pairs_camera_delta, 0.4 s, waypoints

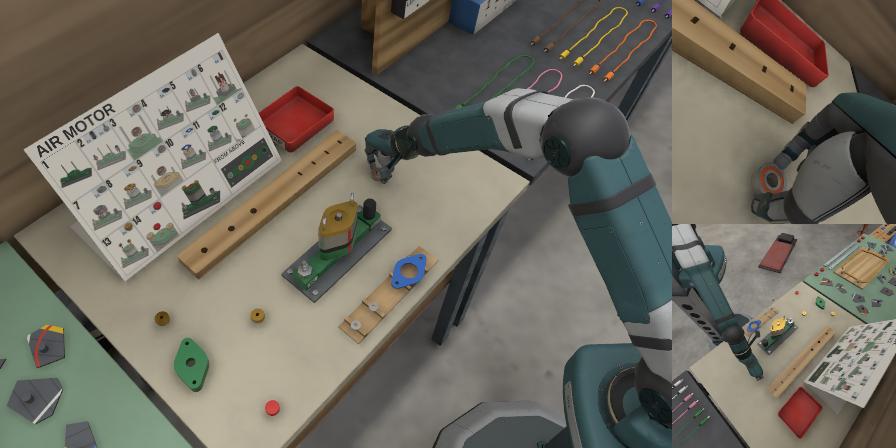R 91 -117 1243, -1 56 83, -52 -71 48, 17, tips 15 22 125, 15 66 126, 6 43 75. Base. Camera 964, 0 -58 -82

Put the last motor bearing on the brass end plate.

position x=+0 y=-5 z=-7 rotation rx=+0.1 ry=-0.1 rz=+0.0 grip=-16 thumb thumb_x=+1 thumb_y=+13 thumb_z=-3 index index_x=+2 index_y=-11 index_z=-3 middle middle_x=+0 middle_y=+0 middle_z=-5 | base forward=+0 left=+0 turn_left=+0.0
